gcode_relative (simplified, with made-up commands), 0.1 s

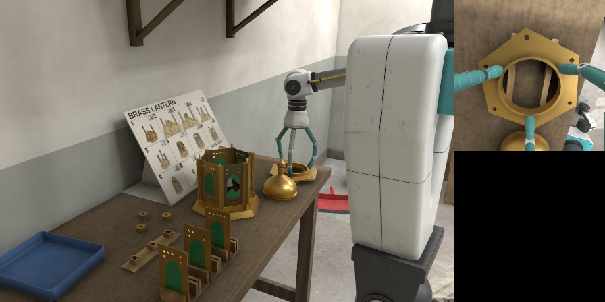R 469 -566 34, 0 0 -100, -98 22 0, 95, tips 0 -51 199, 48 27 200, -49 30 200. Base. Camera -82 499 511, 59 -74 -33, -79 -62 -1

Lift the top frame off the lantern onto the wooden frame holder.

G91 G1 X0.0 Y0.0 Z0.0 A0.0 B0.0 C0.0 S80.6
M100 (index) 1.9 1.3 0.0
